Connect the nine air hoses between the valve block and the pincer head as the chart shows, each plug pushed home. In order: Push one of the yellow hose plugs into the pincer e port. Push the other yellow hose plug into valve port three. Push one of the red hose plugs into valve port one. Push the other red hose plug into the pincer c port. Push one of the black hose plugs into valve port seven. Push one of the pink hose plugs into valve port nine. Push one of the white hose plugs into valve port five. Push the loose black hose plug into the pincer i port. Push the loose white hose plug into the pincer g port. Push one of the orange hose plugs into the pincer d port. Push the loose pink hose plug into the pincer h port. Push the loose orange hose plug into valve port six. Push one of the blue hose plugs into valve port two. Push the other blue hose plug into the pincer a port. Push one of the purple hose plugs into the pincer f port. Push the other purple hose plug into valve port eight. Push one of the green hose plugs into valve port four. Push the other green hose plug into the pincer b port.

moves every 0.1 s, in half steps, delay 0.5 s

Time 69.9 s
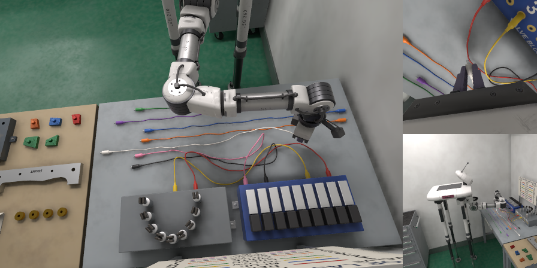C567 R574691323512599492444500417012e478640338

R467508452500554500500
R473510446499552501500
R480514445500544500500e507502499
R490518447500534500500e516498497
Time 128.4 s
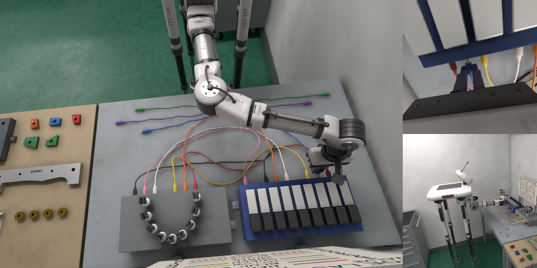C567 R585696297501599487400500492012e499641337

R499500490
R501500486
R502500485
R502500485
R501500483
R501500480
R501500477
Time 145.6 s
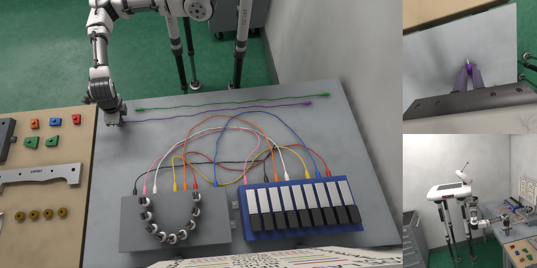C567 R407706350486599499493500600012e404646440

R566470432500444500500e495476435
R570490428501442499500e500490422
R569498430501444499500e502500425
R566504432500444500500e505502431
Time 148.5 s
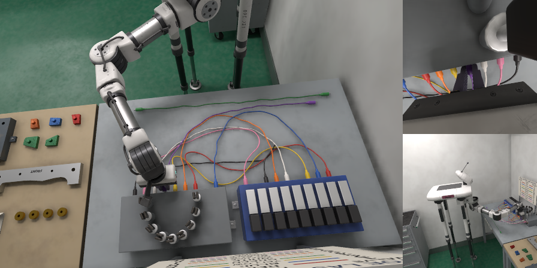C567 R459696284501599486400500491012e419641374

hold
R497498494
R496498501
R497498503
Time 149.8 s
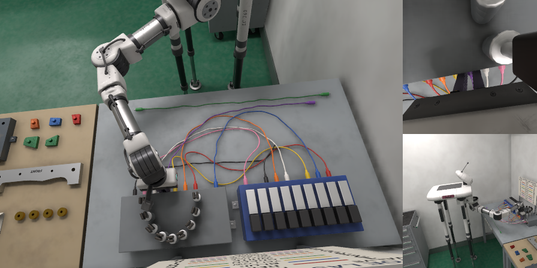C567 R459697281501599486400500491012e421642372

R529444544500492500500
R555452555500484500500e486476518
R581474559500478500500e494486508
R599492562503472500500e503494494
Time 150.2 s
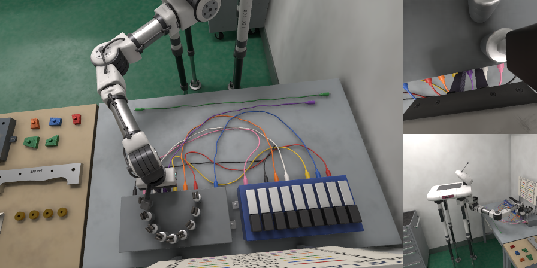C567 R458696282501599486400500491021e421642372

R606502563503470500500
R607502562501468499500
R606500560500466500500e518500475
R606502560500464500500e526498469
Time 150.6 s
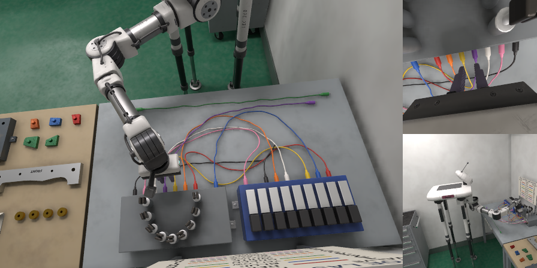C567 R464686290502599486401500486021e418637376

R606504560501464499500e532502463
R606504560501464499500e536502459
R606504563501462499500e539502457
R605500562500462500500e546500453
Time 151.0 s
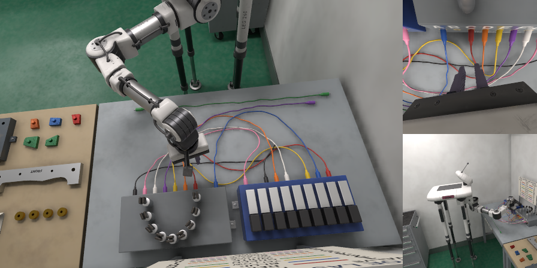C567 R486685303505599487406500465021e419637374

R605500562500462500500e552500450
R603500560501460499500e563500448
R603506560501460499500e569500448
R603504560500462500500
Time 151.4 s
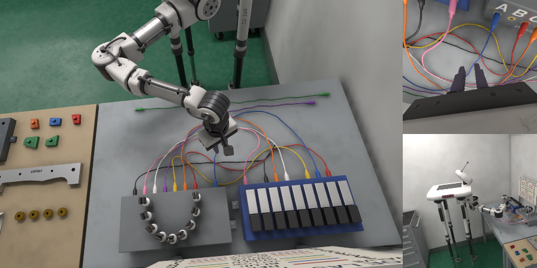C567 R508686316508599489419500442021e425637367

R603504560500462500500
R603502560501462499500
R603502560501464499500e596496457
R605502559500466500500
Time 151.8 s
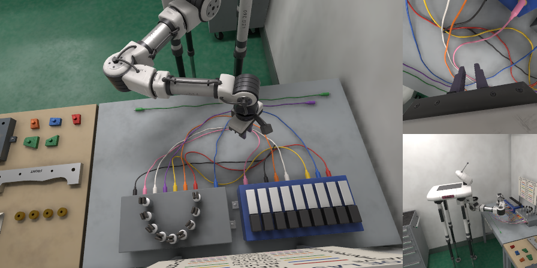C567 R530686329511599491438500421021e437637356

R605500559499468499500
R605500559500468497500
R605504559501470499500e611498483
R595514554500474500500
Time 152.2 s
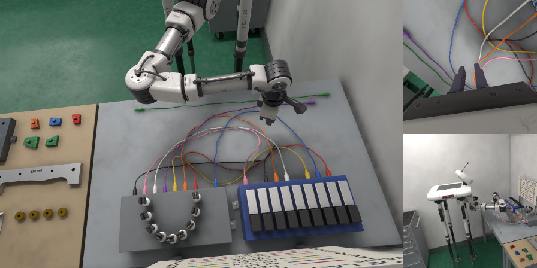C567 R552686341512599495463500407021e455637345

R581526548499478499500
R562532538499484499500
R541530528500492500500
R523522517501496499500
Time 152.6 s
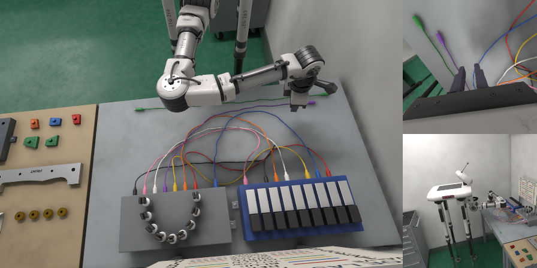C567 R574687354514599498486500401021e478637338

R511512506
hold
R500502500
hold
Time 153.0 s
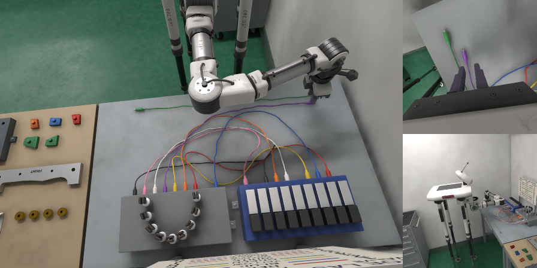C567 R592691364514599500502500400021e497638337

R500500500
hold
R501506501
R501518501500502500500
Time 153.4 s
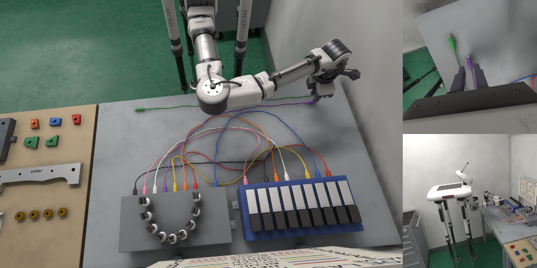C567 R595694366514599501504500400021e501640337

R503532500
R503542500500502500500e504512502
R503542500
R500536500
R500528500
R500516500
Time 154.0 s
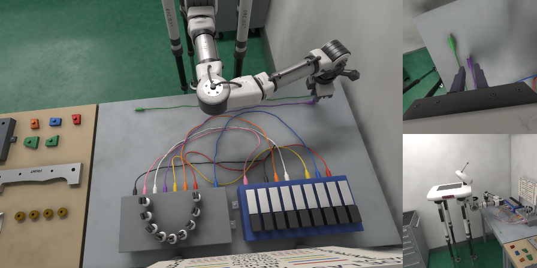C567 R595696366514599501504500400021e501641338

R500506500
R500504500500500500478
hold
hold
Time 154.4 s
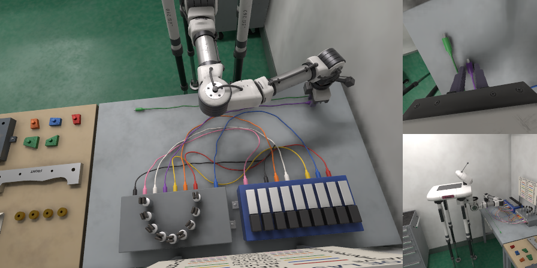C567 R595705366514599501503500400021e501644338

hold
hold
hold
hold
hold
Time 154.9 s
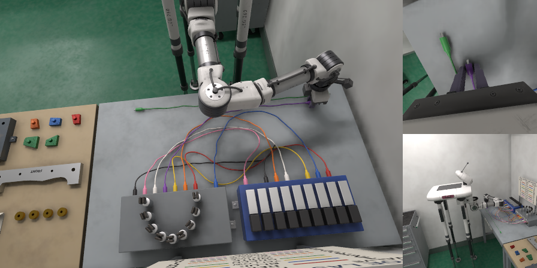C567 R595706366514599500503500400021e501645338

R497484497500502500500
R492462491500506500500
R477434478500520500500
R461422463500534500500e458456495
R439440439500544500500e429462497
R423470424501550501500
R413492416501556501500
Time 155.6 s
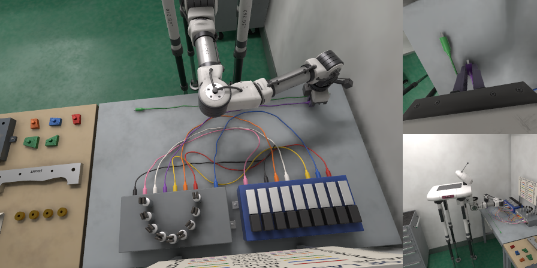C567 R595705366514599500502500400012e501645338

R413500416500558500500
R415502418499558501500e416494514
R415502418499558501500e424492518
R415500418501558501500e427498520
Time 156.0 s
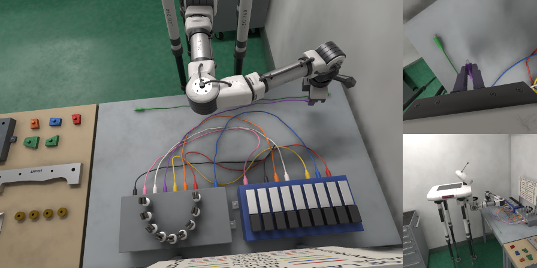C567 R587691358514599497481500402012e492638337

R415500415500558500500e434498522
R413502416500558500500e438500524
R412504415499558501500e445502523
R414504411499554501500e452502522
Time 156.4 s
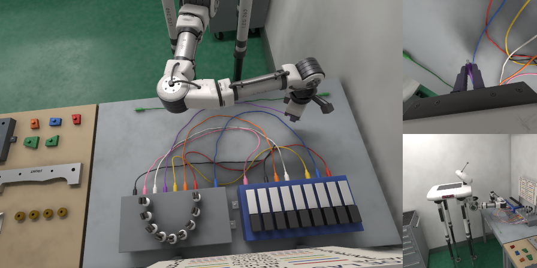C567 R569691341512599492443500418012e472638339

R421508407500550500500e462500518
R442514407500542500500
R465522413499532501500
R486520431499518501500
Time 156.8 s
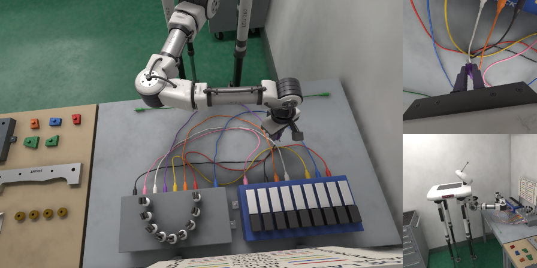C567 R551691323507599488414500449012e458638344

R498516453
R504510475
R503506489
hold
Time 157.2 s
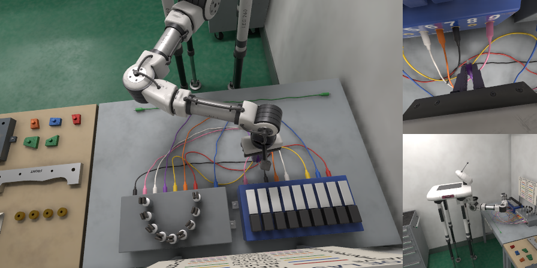C567 R535693304503599487401501484012e450638347

hold
hold
R503500492
R505502485
